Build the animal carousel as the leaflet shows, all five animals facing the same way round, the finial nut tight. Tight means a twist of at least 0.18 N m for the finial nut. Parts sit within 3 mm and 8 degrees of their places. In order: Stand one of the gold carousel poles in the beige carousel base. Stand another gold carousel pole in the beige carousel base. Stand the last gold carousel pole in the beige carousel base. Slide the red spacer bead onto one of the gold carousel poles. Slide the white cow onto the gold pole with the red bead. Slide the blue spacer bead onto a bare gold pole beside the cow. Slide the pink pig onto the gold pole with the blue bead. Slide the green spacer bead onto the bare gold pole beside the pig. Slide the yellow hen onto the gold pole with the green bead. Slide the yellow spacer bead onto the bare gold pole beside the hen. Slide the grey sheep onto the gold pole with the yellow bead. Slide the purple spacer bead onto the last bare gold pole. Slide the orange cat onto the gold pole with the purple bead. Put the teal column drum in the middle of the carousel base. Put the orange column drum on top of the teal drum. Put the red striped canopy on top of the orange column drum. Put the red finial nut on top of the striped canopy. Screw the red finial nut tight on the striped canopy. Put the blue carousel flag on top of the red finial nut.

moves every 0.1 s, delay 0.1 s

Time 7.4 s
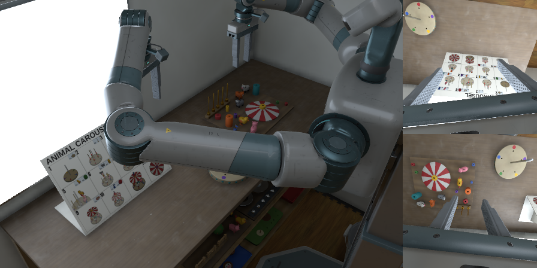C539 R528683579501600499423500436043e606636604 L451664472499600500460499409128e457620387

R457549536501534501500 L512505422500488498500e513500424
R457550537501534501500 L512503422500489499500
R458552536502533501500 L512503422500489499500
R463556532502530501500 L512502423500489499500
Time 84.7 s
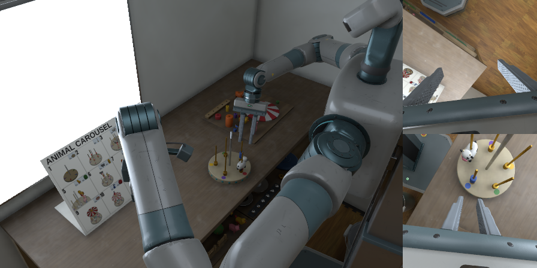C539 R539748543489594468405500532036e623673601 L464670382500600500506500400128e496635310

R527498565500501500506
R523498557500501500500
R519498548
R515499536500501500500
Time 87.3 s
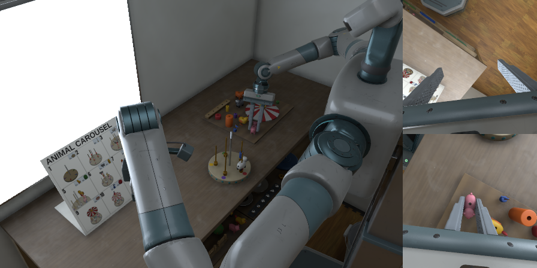C539 R551760572489594468406500534025e638668601 L464670382500600500506500400128e496635310

R492469478500489500500
R487464462500479500500
R482462449500472500500
R478461443500469500500
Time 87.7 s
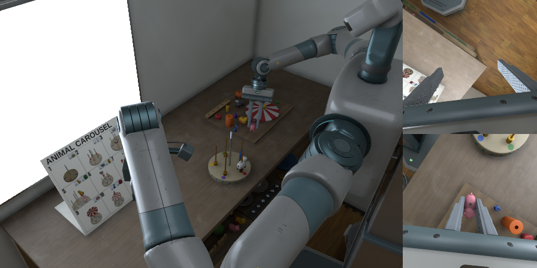C539 R547749563494594467402500518025e631667602 L464670382500600500506500400128e496635310

R477460441499469500500e437502500
R478458441499469500500
R480459443499469500500
R481463444500470499500
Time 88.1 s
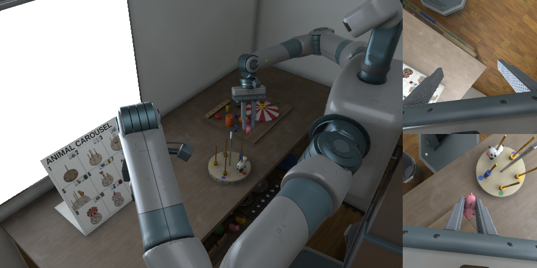C539 R539735542507594467402500480025e608667601 L464670382500600500506500400128e496635311

R483477451500473499500
R486492460500478500500
R492507475499486500500
R497513488
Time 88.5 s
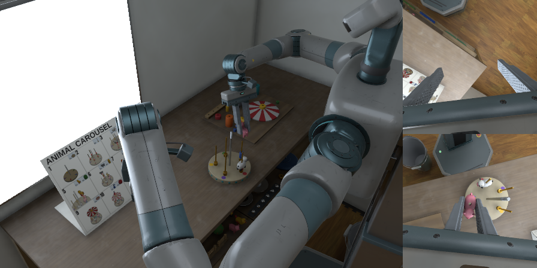C539 R533728525518594471414501449025e587669596 L464671382500600500506500400128e496635310

R500512497
R501506500
hold
hold
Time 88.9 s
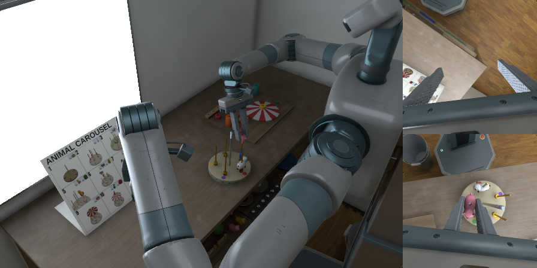C539 R532731523518594471415500447025e587671595 L464670382500600500506500400128e496635310

hold
R502501499
R503502499500499500500
R503504500
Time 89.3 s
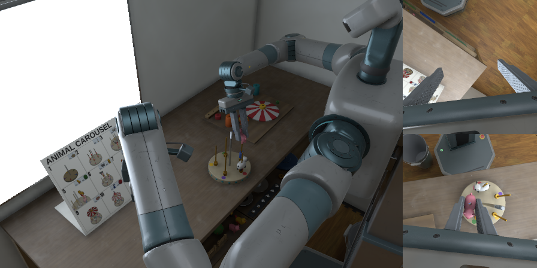C539 R532732523518594471415500447025e587671595 L464670382500600500506500400128e496635310

R503504500
R502505500
R501505500
R501505500
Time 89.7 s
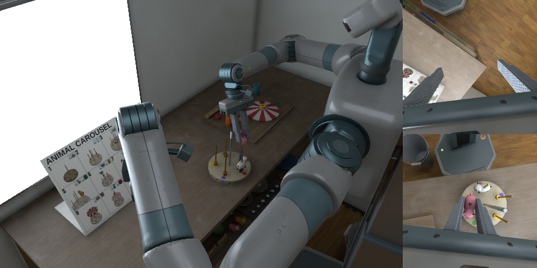C539 R533734523519594471416500446025e587672595 L464670382500600500506500400128e496635310

R501504500
R501503499
hold
hold
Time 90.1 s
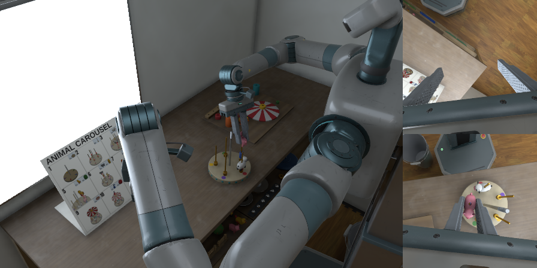C539 R533735523519594471416500446025e587673594 L464670382500600500506500400128e496635310

R501499500
hold
R501500500
R501508500
R501516500
R501525500
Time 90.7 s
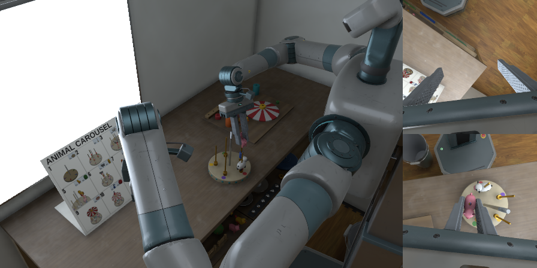C539 R533738523519594471416500446025e587674594 L464670382500600500506500400128e496635310

R501527500
R501525500
R501519500
hold
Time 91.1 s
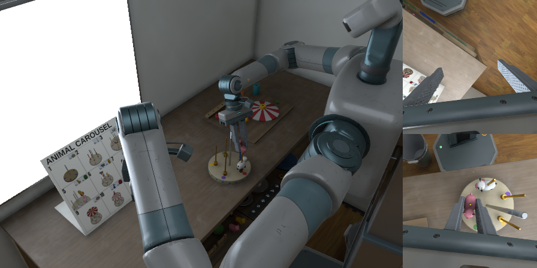C539 R532747523519594471416500446025e588679593 L464670382500600500506500400128e496635310

R501504500500500501514
R501500500500500501512
R501500500
R501499500500500500500
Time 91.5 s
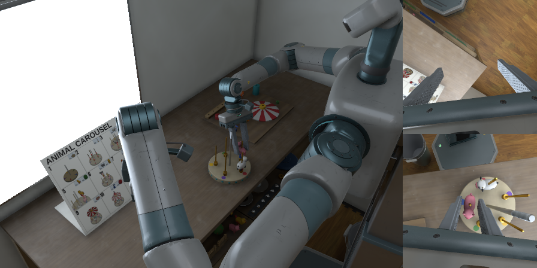C539 R532748522518594471416500446037e588679592 L464670382500600500506500400128e496635310

R501498500
R501489500
R501476501
R502458503e497477507
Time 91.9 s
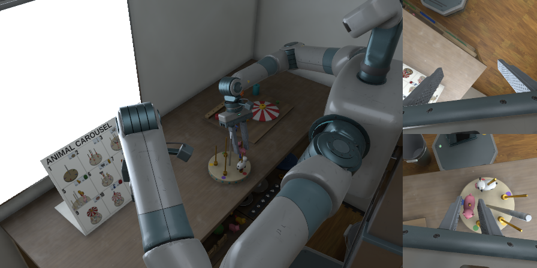C539 R532745522518594471416500446037e588678593 L464670382500600500506500400128e496635310

R504446508500501500500e501469511
R512450524500505500500
R522464542500510500500
R532487557499513499500
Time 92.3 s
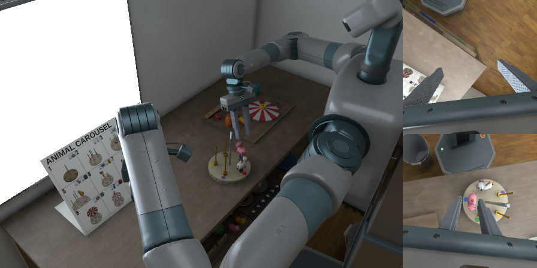C539 R535728530516594471413500451037e594667598 L464671382500600500506500400128e496635310

R537503565499515500500
R538513566500515500500
R537514566500516500500
R536514564501516499500e562485503
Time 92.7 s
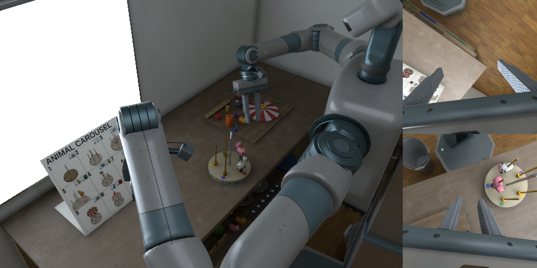C539 R548730553510594467405499468037e621663603 L464670382500600500506500400128e496635310

R535514564501516499503e557484500
R534514564501515500500e551485497
R534513565500515500496e547487495
R534513567500516500500e539486495
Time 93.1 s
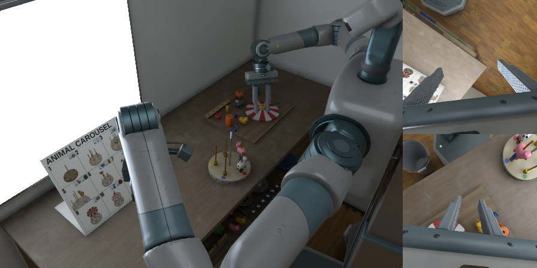C539 R560736577504594465401500487033e641658603 L464670382500600500506500400128e496635310

R535514568501516500500
R535514568501516500500
R536514567501515500500
R536514566501515500500
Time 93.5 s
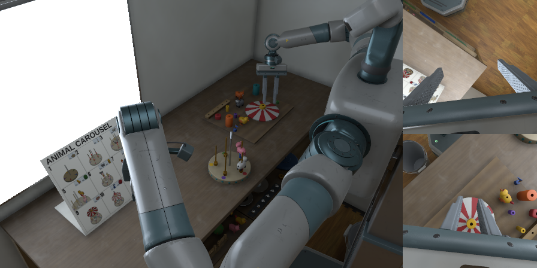C539 R573741601497594465400500507034e652654601 L464670382500600500506500400128e496635310

R535514564501515500503
R531513557501514500500
R527511548501512500495
R519508535501509500500
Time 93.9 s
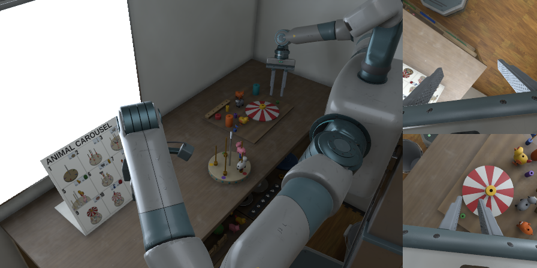C539 R584746623491594466403500525032e655654600 L464670383500600500506500400128e496635310

R512506524501506500500
R506503512
R502501505
hold
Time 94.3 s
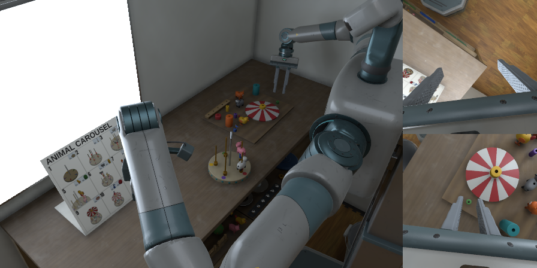C539 R587748629489594467405500530032e655655600 L464670383500600500506500400128e496635310

hold
hold
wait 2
R500499498
hold
